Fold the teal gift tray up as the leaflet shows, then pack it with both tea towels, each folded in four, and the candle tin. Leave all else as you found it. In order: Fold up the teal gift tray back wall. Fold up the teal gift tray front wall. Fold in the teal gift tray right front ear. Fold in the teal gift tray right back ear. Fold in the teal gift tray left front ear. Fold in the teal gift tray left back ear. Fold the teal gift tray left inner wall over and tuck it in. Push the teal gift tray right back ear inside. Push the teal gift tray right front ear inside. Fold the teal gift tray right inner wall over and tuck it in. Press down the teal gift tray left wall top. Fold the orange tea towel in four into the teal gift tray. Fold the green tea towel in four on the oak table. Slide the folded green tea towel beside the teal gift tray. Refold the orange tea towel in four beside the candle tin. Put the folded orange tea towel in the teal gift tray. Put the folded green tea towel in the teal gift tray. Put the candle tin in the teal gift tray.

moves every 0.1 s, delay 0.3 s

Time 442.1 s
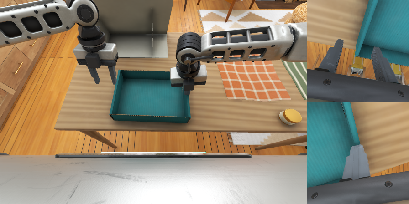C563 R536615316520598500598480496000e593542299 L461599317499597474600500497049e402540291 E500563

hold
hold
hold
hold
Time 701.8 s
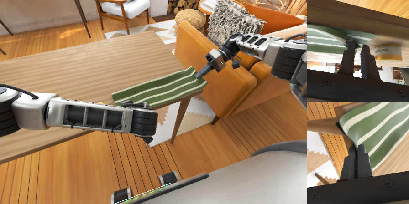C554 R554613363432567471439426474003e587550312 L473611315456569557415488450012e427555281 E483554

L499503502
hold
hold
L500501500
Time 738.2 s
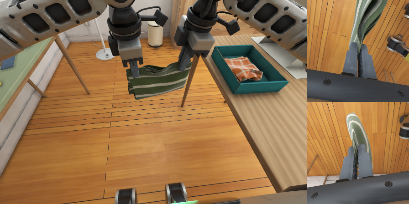C552 R524570333485599505521508403005e594540301 L489570326503599509521509403004e422533296 E494553

B529500500
B540500501
B549500500
B556500500
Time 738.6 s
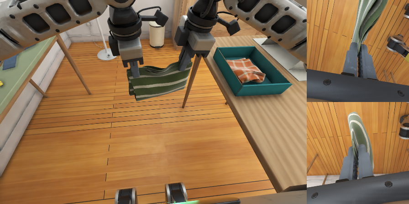C552 R524570334484599506521509403005e594540301 L489570326503599510521509403004e422533296 E494553

B561500500
B564500500
L500500500 B566500500
B565500500
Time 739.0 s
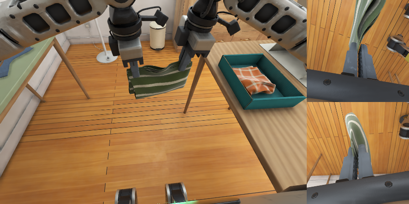C552 R524570334484599505521509403005e594540301 L489570326503599510521509403004e422533296 E494553

B562500500
B557500500
B550500500
B541500500
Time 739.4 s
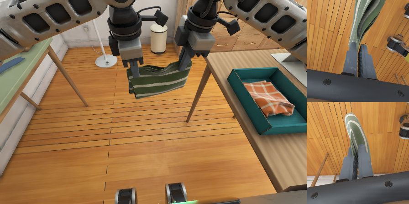C553 R524570333484599505521508403005e594540301 L489570326503600509521508403004e422533296 E494553

B531500500
R500499499 B521500500
B510500500
B502500498
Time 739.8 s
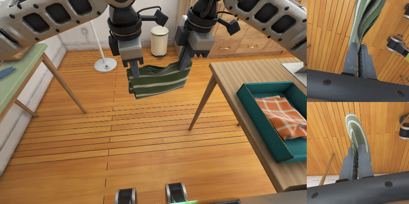C553 R524570333485599505521508403005e594540300 L489570326503600509521508403004e422533295 E494553

B499500492
B499500485
B500500478
R501500500500501500500 L500500500500500500500 B501500472
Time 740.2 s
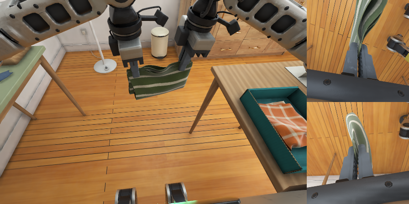C553 R524570333485599505521508403005e594540301 L489570326503600509521508403004e422533296 E494553

L501500500 B501500465
B500500459
B500500453
B500500448
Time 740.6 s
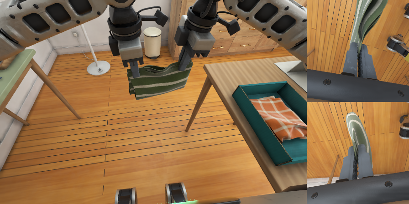C552 R524570334485599505520508402005e594540301 L489570326503599509521509403004e422533296 E494553

B500500443
R501500500 B500500438
B500500433
L501500500500501500500 B500500429
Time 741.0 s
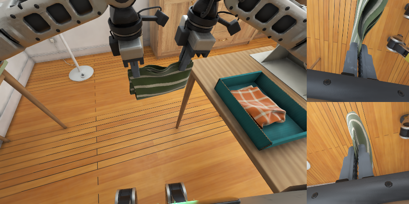C552 R524570333485599505520509402005e594540301 L490570326504599509521509403004e422533296 E494553

B500500425
B500500422
B500500420
B500500419
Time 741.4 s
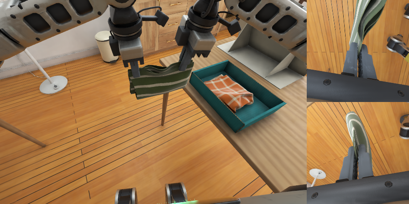C552 R525570333484599505520508402005e594540301 L490570326503599509521508403004e422533296 E494553

B500500417
B500500416
B500500416
B500500416
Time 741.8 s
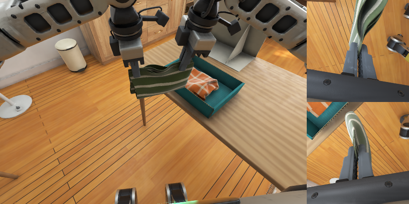C552 R525570333484599505520509402004e594540301 L490570326503600509520508402004e422533296 E494553

B500500416
B500500418
B500500420
B500500423
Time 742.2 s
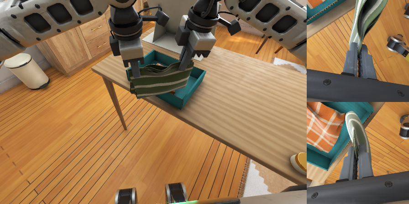C552 R525570333484599505520509402004e594540301 L490570326503600509520508402004e422533296 E494553

B500500425
B500500429
B500500433
B500500437
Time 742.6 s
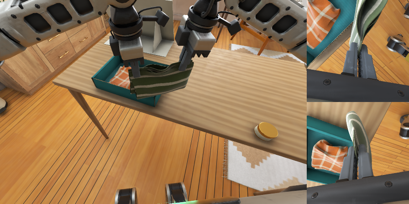C552 R525570333484599505520509402004e594540301 L490570326503600509520508402004e422533296 E494553

B500500442
B500500447
L499499500 B500500453
B500500458
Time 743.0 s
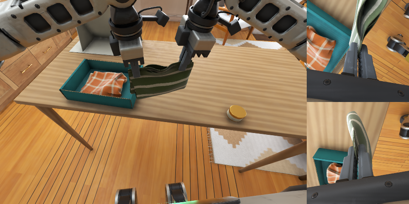C552 R525570333484599505520509402004e594540301 L490570326503600509520508402004e422533296 E494553

R499500500 B500500464
B500500471
B500500478
L499500500 B500500484
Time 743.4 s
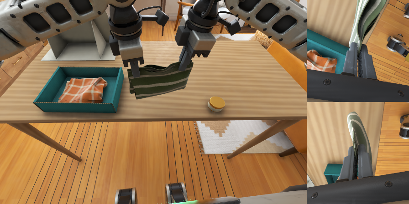C552 R525570333484599505520509402004e594540301 L490570326503599509520508402004e422533296 E494553

R499500500 B500500491
hold
hold
hold
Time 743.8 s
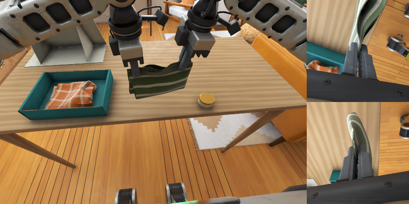C552 R524570333484599505520508402004e594540301 L489570326503599509520509402004e422532296 E494553

hold
hold
hold
hold
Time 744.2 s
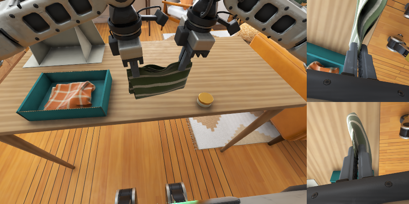C552 R524570333485599505520508402004e594540301 L489570326504599509520509402004e422533296 E494553

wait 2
R500504502501501500500 L499503502501501500500
R499508503502502500500 L498507505502502501500
R499512505504502501500 L498511508503502501500
R498515507505503501500 L497514511505503501500
R498517507506503501500 L497515511505503501500
R498517507506503501500 L497515510505503501500
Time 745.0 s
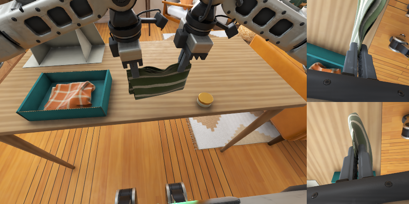C552 R524572334485599508519511402004e594541301 L489572328503599511519511402004e422533296 E494553

R499516505506503501500 L498515508506503501500
R499516502506502501500 L499516506506502501500
R499516500506501501500 L499516503506501501500
R500516498506501501500 L500516500507501501500
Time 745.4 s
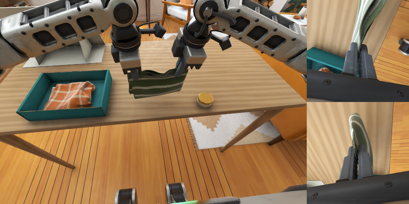C552 R523579337484597517514519403004e595544299 L488578332502598519514518403004e421536295 E494553

R501516496507501501500 L500516498507501501500
R501516495507500501500 L501517496506501501500
R501516494506500501500 L501516495506500501500
R501515494506500501500 L501516493507500500500
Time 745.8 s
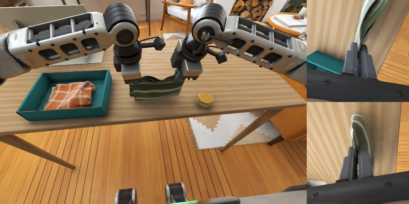C552 R523586337483595526512528405004e598548297 L488585333501596528512528405004e419539294 E494553

R501515492506500501500 L500516492507500501500
R501515491506500501500 L501515492506500501500
R501514491506500501500 L502515491506500501500
R501514491506500500500 L502514490506500501500
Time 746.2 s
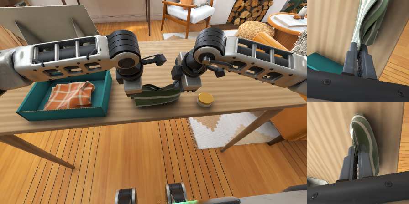C552 R523593335481592535512537408004e601552293 L488593331500593537512537408004e418543293 E494553

R502515491505500500500 L501514490505500501500
R501514491505500501500 L502514490505500500500
R501513490504500501500 L502514490504500500500
R502513489504501501500 L501514489504500501500
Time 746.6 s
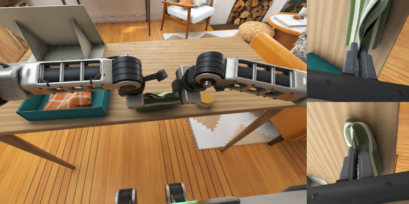C552 R524600330481588542512545412004e604555289 L488599327499589545511545411004e418547292 E494553

R502513488503500500500 L501513489504500501500
R501513488503500500500 L502513488503500500500e502506499
R501512489503500500500 L501513488503500500500
R502512489503500500500 L501512488
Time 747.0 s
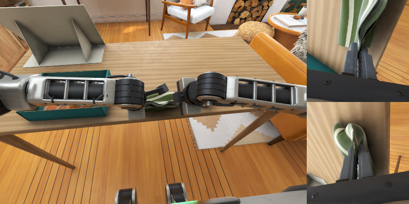C552 R525606326480585548511550414004e606559285 L489605322498586550511550414004e418552290 E494553

R501509490 L501509490502500501500
R501507493501500500500 L501506493
R501504496 L501504496
hold
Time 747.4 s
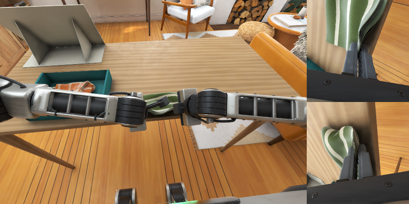C552 R525610321480583551511554416004e607562282 L490610317498584554511554416004e419555290 E494553

L500500500
hold
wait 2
R500500500500500500514 L500500500500500500514
R500500499500500500526 L500500499500500500526
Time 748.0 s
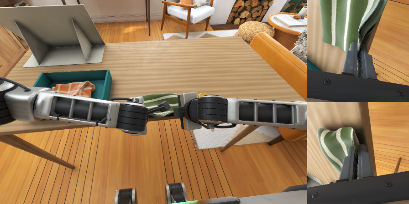C552 R525612319480583552511554417004e608563280 L490612316498584554511554417004e420556289 E494553

R500501498 L500500497
R501500496500500500505 L500501495500500500506
R501497492 L501498493
R502494489 L501494490
R502489486498500500500 L502488486498500500500
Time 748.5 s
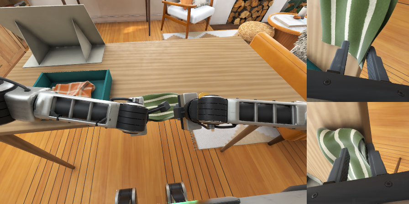C552 R525612319479583552511554417030e608563280 L490611315498584554511554417030e420556289 E494553

R503482484496500500505 L502482484496500499504
R502475486493500499500 L502476487493500499500
R501473490491500498500 L501474490491500499500
R500483495493500499500 L500482494493500499500
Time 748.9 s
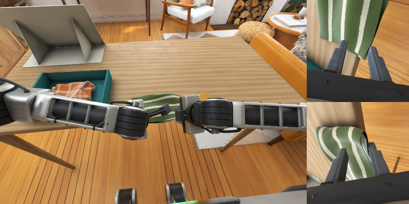C552 R526609314479584551511553416035e609562279 L490609311498585553511553416036e420556290 E494553

R500494498
hold
hold
hold
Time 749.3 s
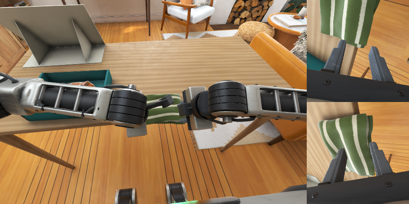C552 R527600310481589542512544411040e609558282 L491599306500590544512544411040e420553291 E494553

hold
hold
L500501501
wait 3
R501496500498500499500 L496496501499500500500
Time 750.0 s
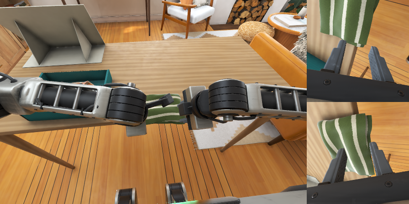C552 R527599310481589541511544411040e609558282 L491599306499590544512544411040e420553291 E494553

R503491501496501497503 L490491503497500500503
R505486502494501496500 L483485505494500500500
R507483502492501495503 L479482507492500501504
R508481502491502494500 L477481507492499501500
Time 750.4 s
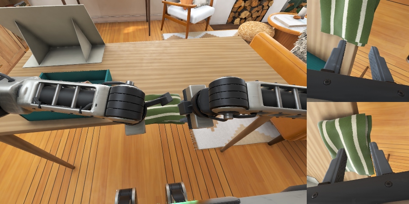C552 R527598310482590540512542410040e609557283 L490598307499590543512543410040e419552291 E494553

R507480502491502494500 L477481507492499500500
R507480502492501494500 L477481507492500500500
R506481502492501495503e494485511 L477481507492500501504
R505484501493501496500e496485509 L477482507493499501500
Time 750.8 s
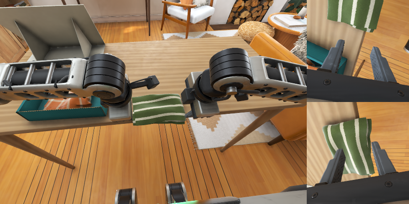C552 R530591311490595529512530405047e607553287 L480591309498595532512532406046e411547288 E494553

R504489501495501497500e498487506 L476483507493499500500
R502494500497501498500 L475488508494500500500
R501498500 L473494509496500500500
L471499508497499500500
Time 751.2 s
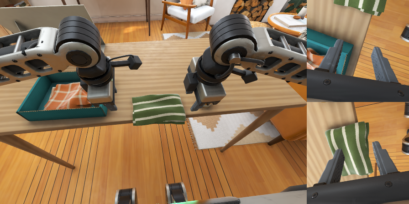C552 R532583311496598519513519403050e604547292 L470583312498598521512521403050e403541285 E494553

L470501508497500500504
L470502508498500500500
L470502508498500500500
L470502508498500500500
